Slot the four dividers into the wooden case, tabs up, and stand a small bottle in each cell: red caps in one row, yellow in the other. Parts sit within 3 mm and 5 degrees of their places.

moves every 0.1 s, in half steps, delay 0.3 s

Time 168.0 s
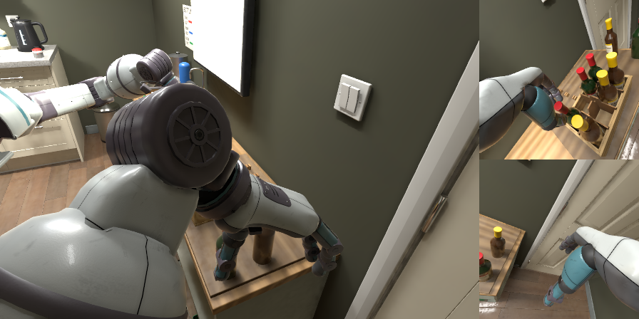C533 R513587309500600500598500519115t521490653i530625655m506626654e443592216 L466610452505600501401505509033t521469653i530416655m506416654e352600518

R462530596501474498500t500511500i500490500m500489500 L466464529500494500500
R462530596501474498500t500511500i500490500m500489500 L447460544499492502500
R463528592501474498500t500511500i500490500m500489500 L433460554499490502500
R468526584502478500500t500510500i500489500m500489500 L430464559499490502500
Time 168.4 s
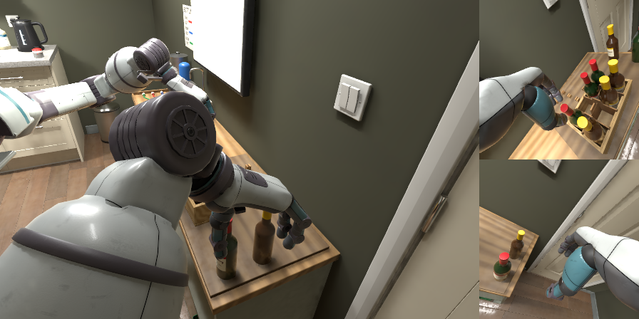C533 R507592325502600501594498533088t522503653i530612655m506613654e448595222 L464602453505600501400505508033t521469653i530416655m506416654e352598518

R474520568502482500500t500510500i500489500m500489500 L433470560499490502500
R482516550502486500500t500509500i500489500m500489500 L436476559499490502500e368388484
R486512536502490500500t500509500i500494500m500495500 L436480559499490502500e373398472
R490510527502492500500t500508500i500494500m500495500 L432482565499490502500e370406460
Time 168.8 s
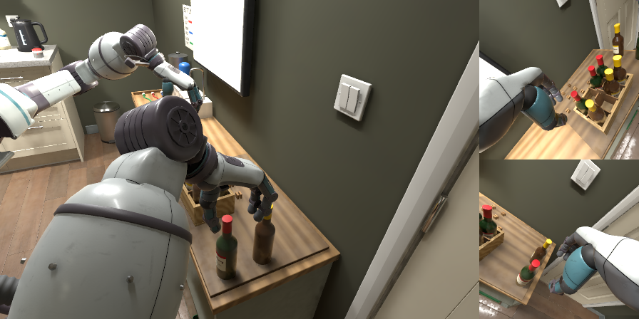C533 R499598347503600502586496551058t522518653i530597655m506597655e455600234 L450593466504600501400504500033t521469653i530416655m506416654e325577520

R492506518t500502499i500495499 L429484569499490502500e379418452
R496502507500498500500t500499500i500498500m500499500 L430484567499490502500e397438452
R500500502t500501500i500499500m500498500 L436486559499490502500e413458456
Rt500506499i500496499m500498499 L448490548500492502500
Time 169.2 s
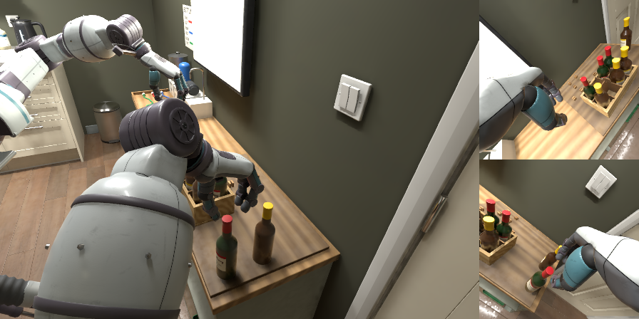C533 R497601353504600503582495556040t522528653i530588655m506589655e456602237 L438590477502600501400502494033t521469653i530416655m506416654e305561515

Rt500499500i500499500m500499500 L462492536500494502500
Rt500501500i500501500m500499500 L475494525
R500500500t500508499i500496499m500497499 L485496516500498500500
Rt500499500i500501500m499500500
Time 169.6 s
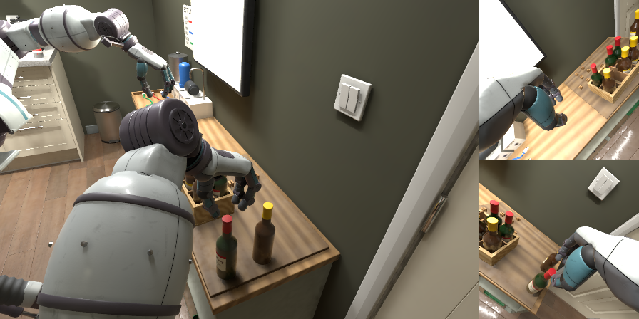C533 R496601355504600503582495557035t522530653i530584654m506586654e457602238 L424587490501600500401501487033t521469653i530416655m506416654e286551505

Rt500499500m500501500
hold
Rt500499501 L500500500
R500502500
